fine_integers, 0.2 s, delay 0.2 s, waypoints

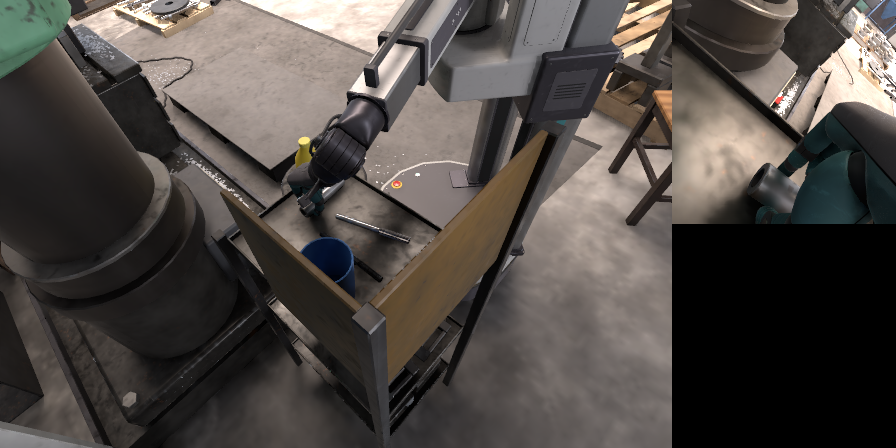R 441 450 20, 0 0 -100, 74 -68 0, 12, tips 15 25 122, 15 68 123, 6 37 87, -8 31 78, -18 32 71. Camera 299 990 646, 10 -61 -79, -99 -1 -12
44129,45028,1982,-28749,-12628,57,1196,1540,2546,12214,1511,6834,12294,635,3651,8691,-849,3125,7820,-1836,3215,7057

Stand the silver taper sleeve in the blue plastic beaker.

44100,45056,1985,-28745,-12634,57,0,1638,3889,11840,1707,5292,11999,635,3451,8291,-849,3025,7420,-1736,3115,6657
